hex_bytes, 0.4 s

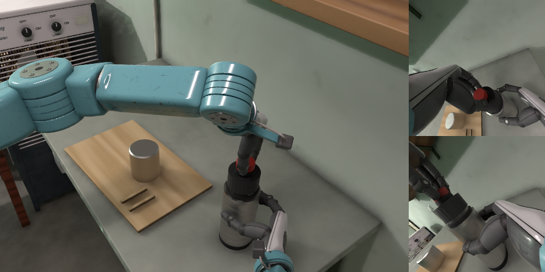R 95 568 508, -64 17 75, 76 0 65, 64, tips 15 9 124, 21 88 126, 4 88 125. L 94 452 513, 0 100 0, -38 0 -93, 26, tips 16 -25 124, 22 -67 125, 4 -66 125. Camera 673, 2 61 79, 100 -4 0

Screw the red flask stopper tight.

8008008008008008007B48008008008008008008008008008057F78008077FD970E1C800800800800800800800800800
